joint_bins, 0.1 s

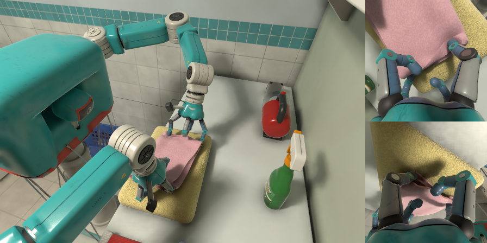R joints 72 47 -57 108 86 -85 -92, 444 -108 64, 5 26 -97, -97 26 2, 99, tips 0 -32 123, 19 0 91, 0 80 120, -19 0 91. L joints 93 50 -87 96 -64 58 -121, 469 82 70, -6 -42 -90, -100 -2 8, 90, tips 0 59 123, 19 0 91, 0 -45 123, -20 0 90. Torso joints 395. Camera 609 -388 568, -23 72 -66, 95 31 0

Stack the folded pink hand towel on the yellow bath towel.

128 128 128 128 128 128 128 196 128 128 128 128 128 128 128 128 128 128 128 128 128 128 128 128 128 128 128 181 128 128 128 128 128 128 128 128 128 128 128 128 128
